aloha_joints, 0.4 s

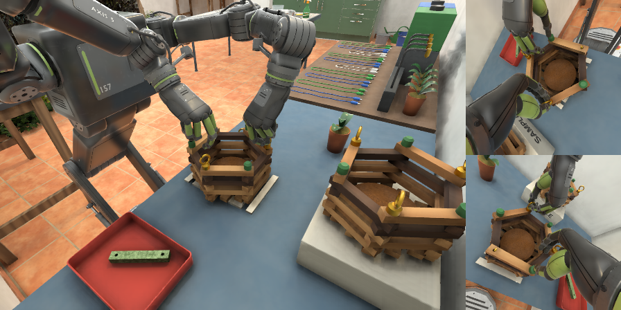R joints 134 14 -124 124 78 -60 110, 408 -25 148, -1 0 -100, 100 1 -1, 34, tips 15 23 125, 24 71 126, 7 72 126, -10 40 66, -21 39 60. L joints 99 15 -94 60 115 -88 -71, 543 69 149, 14 30 -94, 40 85 33, 1, tips 15 -38 124, 23 -54 125, 6 -55 125, -10 -43 56, -22 -42 51. Torso joints 392. Base. Camera 758 -379 482, -45 64 -62, 83 56 -3
[1.732, 0.265, -1.634, 1.042, 2.004, -1.533, -1.231, 0.01, 0.015, -0.038, 0.124, 0.023, -0.054, 0.125, 0.006, -0.055, 0.125, -0.010, -0.043, 0.056, -0.022, -0.042, 0.051, 2.341, 0.249, -2.159, 2.165, 1.353, -1.040, 1.928, 0.35, 0.015, 0.023, 0.125, 0.024, 0.071, 0.126, 0.007, 0.072, 0.126, -0.010, 0.040, 0.066, -0.021, 0.039, 0.060, 0.392, 0.000, 0.000, 0.000]

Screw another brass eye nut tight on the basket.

[1.718, 0.234, -1.610, 0.996, 1.996, -1.615, -1.449, 0.04, 0.015, -0.036, 0.124, 0.023, -0.056, 0.125, 0.006, -0.057, 0.125, -0.010, -0.043, 0.056, -0.021, -0.042, 0.051, 2.329, 0.236, -2.171, 2.176, 1.320, -1.043, 1.962, 0.36, 0.017, 0.021, 0.125, 0.024, 0.071, 0.126, 0.007, 0.071, 0.126, -0.010, 0.040, 0.066, -0.021, 0.040, 0.060, 0.392, 0.000, 0.000, 0.000]
